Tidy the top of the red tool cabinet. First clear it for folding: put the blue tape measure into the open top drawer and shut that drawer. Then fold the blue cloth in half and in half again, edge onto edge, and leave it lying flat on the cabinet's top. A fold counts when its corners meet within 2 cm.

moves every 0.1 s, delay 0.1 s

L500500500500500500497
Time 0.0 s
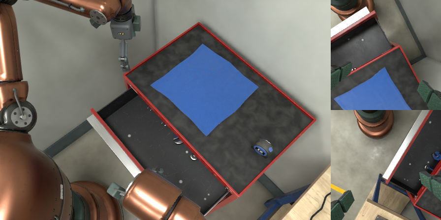C564 R494682268500600500507500600138e455632191 L469693400500600500507500600138e380633413

L506501496500501499500
L517503490499503498491
L529506483498505496500
L539509478497507495500
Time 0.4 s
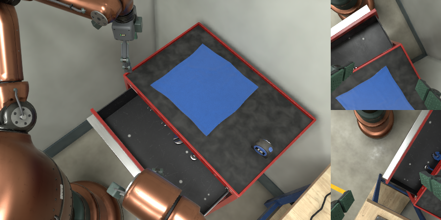C564 R494682268500600500507500600138e455632192 L471693398501600500509500600129e382634413

L545510476497507493495
L548510474497508493500e563582529
L550511473496508492492e567581519
L555510469496509492500e569567505
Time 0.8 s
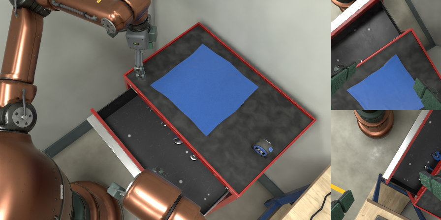C564 R494682268500600500507500600138e455632192 L485696391507600496517503598123e397652422

L559511465497510492492e564547494
L562512463497510491500e559538488
L563512463497511491492e557532483
L563513464496511490500e553530480
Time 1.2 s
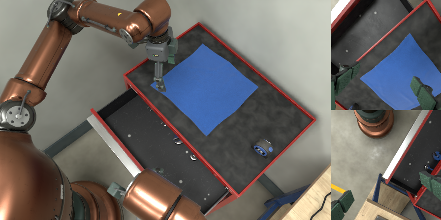C564 R494682268500600500507500600138e455632192 L504700380515598491528505596112e418671422

L564513465496511490492
L564514465496511490500
L564513464496510490492
R499499499 L563513464496510490500
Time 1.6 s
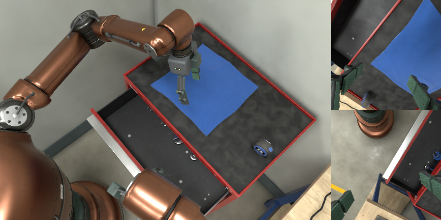C564 R494682268500600500507500600138e455632192 L524704369522596484540506591100e436681415

L563513465496510490492
L563513465496511489500
L564513465496511489492
L563513465496510489500
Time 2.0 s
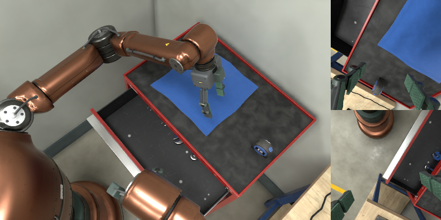C564 R494682268500600500507500600138e455632191 L545709357529593476551506586089e450688404

L563513466496510490492
L563512466496510490500
L563513466496510489493
L561512468497509489500
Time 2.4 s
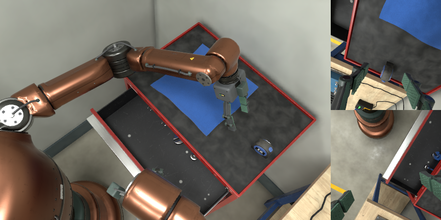C564 R494682268500600500507500600138e455632191 L565713345534588468562505579077e462691391

L557512470497509490497
L548509475498507492500
L536507482498505493500
L522504490499503495500
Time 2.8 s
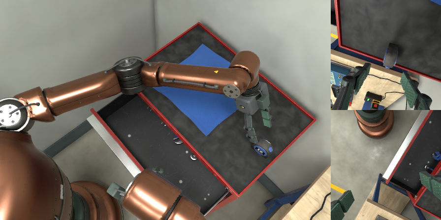C564 R494682268500600500507500600138e455632191 L582717335538584460570502572072e472690375

L511502497
hold
hold
hold
